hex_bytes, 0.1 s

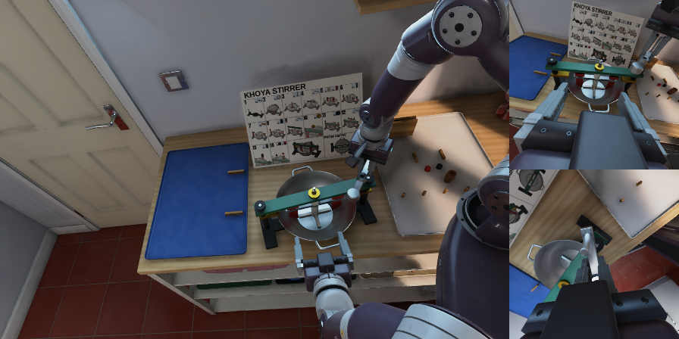R 187 711 481, 1 100 0, 85 0 -53, 17. L 34 709 279, -5 40 92, 100 0 6, 94. Base. Camera 937, -14 80 58, 98 18 0

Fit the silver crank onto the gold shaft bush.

7C57B37EB7F48018B8FFF800800800800800800000800800800
